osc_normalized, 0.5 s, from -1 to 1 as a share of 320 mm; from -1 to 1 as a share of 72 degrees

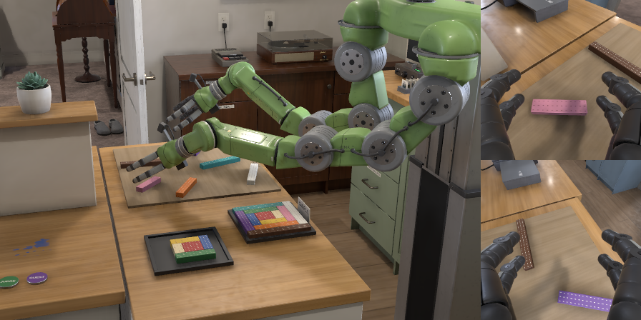R 533 -574 1035, 77 -28 -57, -34 -94 0, 104, tips 18 -60 147, 18 60 147, -18 60 146, -18 -60 147. L 665 -339 967, 61 -58 -53, -69 -72 0, 103, tips 18 60 147, 18 -59 147, -18 -59 147, -18 59 147. Base. Camera 855 1367 1641, -25 -90 -36, -96 27 0

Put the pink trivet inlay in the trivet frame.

[0.000, 0.000, 0.000, 0.000, 0.000, 0.000, -0.65, 0.000, 0.000, 0.000, 0.000, 0.000, 0.000, 0.000, 0.000, 0.000, 0.000, 0.000, 0.000, 0.005, 0.005, -0.070, -0.005, 0.005, -0.007, -0.64, 0.000, 0.000, 0.000, 0.000, 0.000, 0.000, 0.000, 0.000, 0.000, 0.000, 0.000, 0.000, 0.000, 0.000, 0.000]
